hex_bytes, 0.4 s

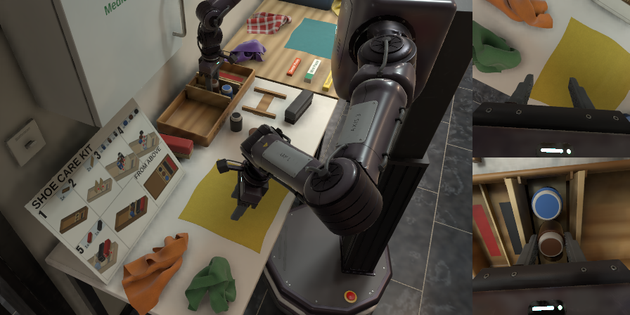R -86 959 1227, 0 100 0, -41 0 -91, 43. L 0 887 634, -34 94 0, 2 0 100, 59. Base. Camera 1781, 0 74 67, 100 0 0

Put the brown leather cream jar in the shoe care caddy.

7FA7FD854800800800A4B800800800800800800766800800800
